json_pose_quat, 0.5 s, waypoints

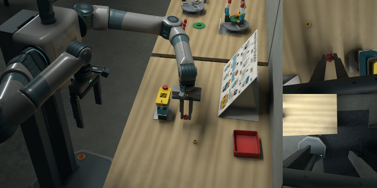R 396 -301 363, 0 0 -100, 0 -100 0, 128. L 631 132 51, -1 0 -100, -98 -19 1, 25. Base. Camera 1051 -1222 1333, -34 70 -63, 92 40 -5
{"right": {"position": [0.396, -0.301, 0.363], "rotation": [0.001, 1.000, 0.000, 0.002], "gripper": 0.128}, "left": {"position": [0.631, 0.132, 0.051], "rotation": [0.001, 0.772, -0.636, -0.003], "gripper": 0.025}, "base": [0.000, 0.000, 0.000]}

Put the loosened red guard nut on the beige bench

{"left": {"position": [0.631, 0.132, 0.013], "rotation": [0.000, 0.772, -0.636, -0.001], "gripper": 0.014}}
